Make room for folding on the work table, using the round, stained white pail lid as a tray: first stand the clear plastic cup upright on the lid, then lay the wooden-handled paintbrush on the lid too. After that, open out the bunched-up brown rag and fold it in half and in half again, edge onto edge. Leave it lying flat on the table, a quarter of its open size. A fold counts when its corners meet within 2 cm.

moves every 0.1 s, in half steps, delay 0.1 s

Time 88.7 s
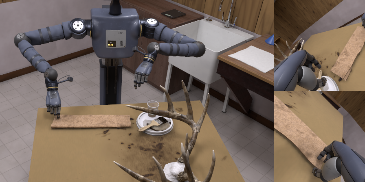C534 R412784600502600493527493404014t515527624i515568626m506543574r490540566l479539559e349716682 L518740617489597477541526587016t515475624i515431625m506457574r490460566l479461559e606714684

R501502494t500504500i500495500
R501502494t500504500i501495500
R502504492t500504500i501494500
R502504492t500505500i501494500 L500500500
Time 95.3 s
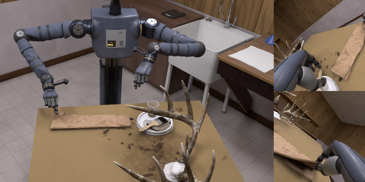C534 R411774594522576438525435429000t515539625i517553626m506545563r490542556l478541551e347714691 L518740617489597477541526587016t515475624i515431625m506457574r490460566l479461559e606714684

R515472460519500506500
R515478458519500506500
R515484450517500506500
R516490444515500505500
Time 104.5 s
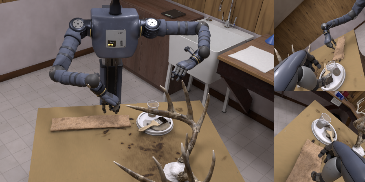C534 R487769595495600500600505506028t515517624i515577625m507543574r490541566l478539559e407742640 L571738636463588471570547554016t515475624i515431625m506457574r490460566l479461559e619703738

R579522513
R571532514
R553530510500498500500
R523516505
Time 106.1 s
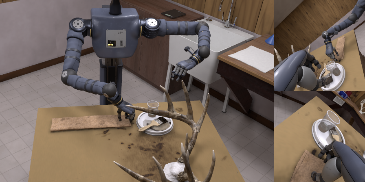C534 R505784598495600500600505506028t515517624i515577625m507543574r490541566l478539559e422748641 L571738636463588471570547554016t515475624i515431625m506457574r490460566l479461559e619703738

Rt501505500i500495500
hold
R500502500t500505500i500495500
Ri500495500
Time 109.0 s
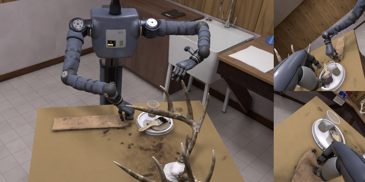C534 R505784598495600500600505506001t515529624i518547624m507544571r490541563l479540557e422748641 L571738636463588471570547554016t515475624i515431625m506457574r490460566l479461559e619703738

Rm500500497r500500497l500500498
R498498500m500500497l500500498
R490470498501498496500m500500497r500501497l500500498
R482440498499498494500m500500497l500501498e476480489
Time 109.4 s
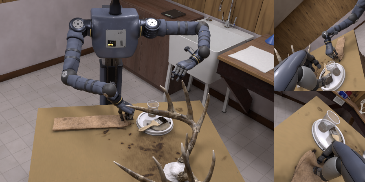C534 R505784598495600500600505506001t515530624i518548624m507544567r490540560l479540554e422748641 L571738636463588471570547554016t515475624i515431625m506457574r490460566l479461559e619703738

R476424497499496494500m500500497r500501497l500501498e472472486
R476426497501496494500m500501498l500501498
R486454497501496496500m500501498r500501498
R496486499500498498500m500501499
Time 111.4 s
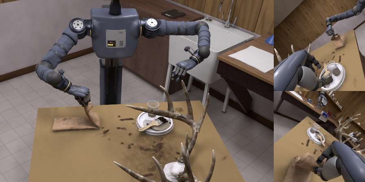C534 R450756589527596501596472507000t515531624i518549625m507545563r490543556l478541551e384743651 L571738636463588471570547554016t515475624i515431625m506457574r490460566l479461559e619703738

R417552486503504476500
R429552488501504478500
R441554491500502480500
R452552494502502482500
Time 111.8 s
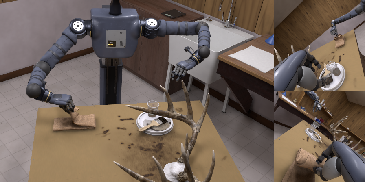C534 R432766586545589502589455504000t515532624i517549625m507545563r490543556l478541551e380747657 L571738636463588471570547554016t515475624i515431625m506457574r490460566l479461559e619703738

R464550496501502484500
R472544496501502486500
R484528497500502492500
hold
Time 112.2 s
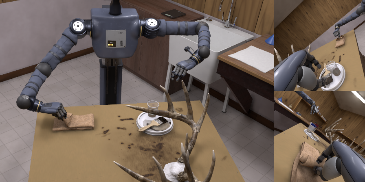C534 R424777585556583502583444502000t515532624i517549625m507545563r490543556l478541551e382749657 L571738636463588471570547554016t515475624i515431625m506457574r490460566l479461559e619703738

hold
hold
hold
hold
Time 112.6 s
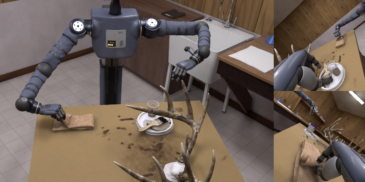C534 R423778585557582501582443502000t515532624i517549625m507545563r490543556l478541551e383749657 L571738636463588471570547554016t515475624i515431625m506457574r490460566l479461559e619703738

R498496500t502515496i502486494m500500501r500499501
R498492500t501506498i500500499m500499505r500497503l500500502
Rt500495500i497517501m500499509r500497505l501498507e494492499
Rt500491500i497518500m500501507r500498509l500499505
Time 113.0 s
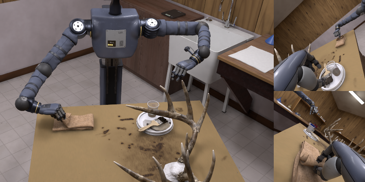C534 R423777585557582501582443502000t515532624i519550625m507544564r490542557l478541552e382749657 L571738636463588471570547554016t515475624i515431625m506457574r490460566l479461559e619703738

Rt500489501i497520500m500500506l500499503
Rt500494501i499510500m500500502l500500502
Rm500500502
Ri500499500m500500501
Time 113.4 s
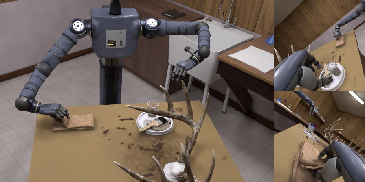C534 R423777585557582501582443502020t515523625i515571625m507544573r490540565l478540558e382748657 L571738636463588471570547554016t515475624i515431625m506457574r490460566l479461559e619703738

Ri500499500l500500501
hold
hold
hold
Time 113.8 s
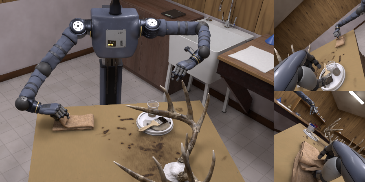C534 R423777585557582501582443502020t515523625i515571625m507544574r490540566l478540559e382748657 L571738636463588471570547554016t515475624i515431625m506457574r490460566l479461559e619703738

Rl501499501
R494498501
R472494498502504502500
R450490495501508506500
R440484495500510508500
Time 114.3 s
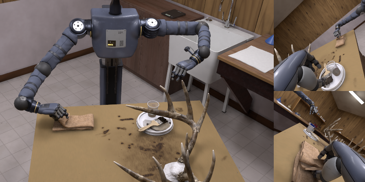C534 R421777584557582501582443501020t515523625i515571626m507544574r490540566l479539560e381748657 L571738636463588471570547554016t515475624i515431625m506457574r490460566l479461559e619703738

R439476497500508508500
R442460502500504510500
R447444509499500514500
R453426516500498516500
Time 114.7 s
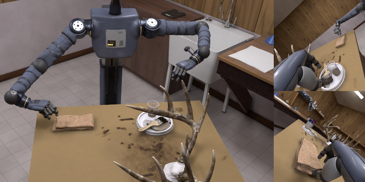C534 R407771584551586498586449496020t515523625i515571626m507544574r490540566l479539560e375743658 L571738636463588471570547554016t515475624i515431625m506457574r490460566l479461559e619703738

R460416524502496519500
R467410530500496520500
R475416529500496518500e466458513
R486450517e480472506
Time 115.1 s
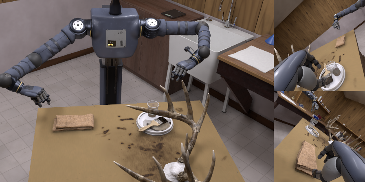C534 R398754589538592499592462498020t515523625i515571626m507544574r490540566l479539560e368735661 L571738636463588471570547554016t515475624i515431625m506457574r490460566l479461559e619703738

R495484505502498502500
hold
hold
hold
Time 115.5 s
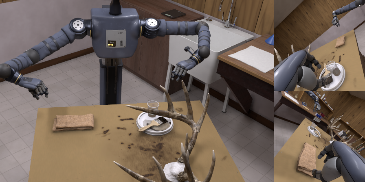C534 R396747591534594500594466499020t515523625i515571626m507544574r490540566l479539560e365731662 L571738636463588471570547554016t515475624i515431625m506457574r490460566l479461559e619703738

hold
hold
hold
hold
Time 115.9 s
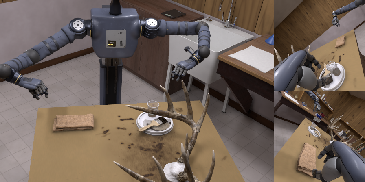C534 R396747591534594500594466499020t515523625i515571626m507544574r490540566l479539560e365731662 L571738636463588471570547554016t515475624i515431625m506457574r490460566l479461559e619703738

hold
hold
hold
hold
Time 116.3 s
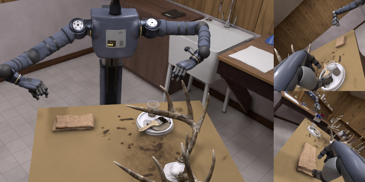C534 R396748591534594500594466499020t515523625i515571626m507544574r490540566l479539560e365731662 L571738636463588471570547554016t515475624i515431625m506457574r490460566l479461559e619703738

hold
hold
hold
hold
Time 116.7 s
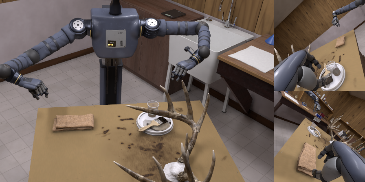C534 R396748591534594500594466499020t515523625i515571626m507544574r490540566l479539560e365731662 L571738636463588471570547554016t515475624i515431625m506457574r490460566l479461559e619703738

done
